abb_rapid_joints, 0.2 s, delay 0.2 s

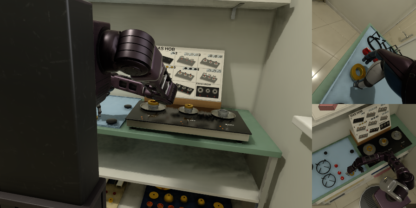R joints 56 17 -78 100 62 -59 -8, 399 125 39, 1 0 -100, 9 100 0, 60, tips 12 3 104, 20 76 105, 5 76 105, -8 34 55, -18 33 50. Torso joints 710. Base. Camera -439 -295 417, 94 13 -33, 15 -99 6
MoveAbsJ [55.7,16.7,-78.2,100.2,62.1,-59.2,-7.6], vmax, fine, tool0;
g_MoveTo 60.1;
Set_thumb [12.1,3.3,104.3];
Set_index [20.2,75.9,105.3];
Set_middle [5.2,76.1,105.5];
Set_ring [-8.0,33.9,55.0];
Set_little [-17.6,32.8,50.0];
Set_torso [710.1];
Set_base [0.0,0.0,0.0];

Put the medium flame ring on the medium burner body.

MoveAbsJ [54.6,16.4,-78.7,98.0,62.5,-57.9,-9.4], vmax, fine, tool0;
g_MoveTo 60.6;
Set_thumb [12.2,3.0,104.3];
Set_index [20.2,76.1,105.3];
Set_middle [5.1,76.4,105.5];
Set_ring [-8.1,33.8,54.4];
Set_little [-17.8,32.7,50.0];
Set_base [-0.1,-0.1,0.0];
